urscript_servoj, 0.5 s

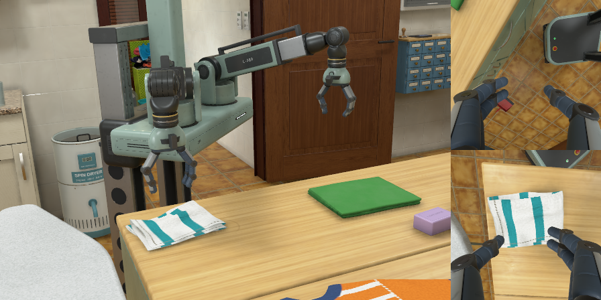R joints 63 100 50 0 -100 -115, 260 -582 969, -1 0 -100, 62 79 0, 71, tips 0 -44 146, 12 43 147, -12 43 147. L joints -10 104 76 0 -104 0, 523 83 1013, 0 0 -100, -98 18 0, 58, tips 0 38 146, 12 -37 147, -12 -37 147. Torso joints 624. Camera 853 -1560 1404, -39 87 -30, 92 40 -4
servoj([1.0953, 1.7414, 0.050, -0.0057, -1.7450, -1.9991]) # right
rq_move(112) # right
set_thumb([0.000, -0.044, 0.146]) # right
set_index([0.012, 0.043, 0.147]) # right
set_middle([-0.012, 0.043, 0.147]) # right
servoj([-0.1785, 1.8232, 0.076, 0.0027, -1.8223, -0.0032]) # left
rq_move(137) # left
set_thumb([0.000, 0.038, 0.146]) # left
set_index([0.012, -0.037, 0.147]) # left
set_middle([-0.012, -0.037, 0.147]) # left
set_torso([0.624])

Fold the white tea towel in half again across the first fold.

servoj([0.9572, 1.6753, 0.020, -0.0047, -1.6803, -1.9428]) # right
rq_move(131) # right
set_thumb([0.000, -0.040, 0.146]) # right
set_index([0.012, 0.039, 0.147]) # right
set_middle([-0.012, 0.039, 0.147]) # right
rq_move(136) # left
set_thumb([0.000, 0.039, 0.146]) # left
set_middle([-0.012, -0.038, 0.147]) # left
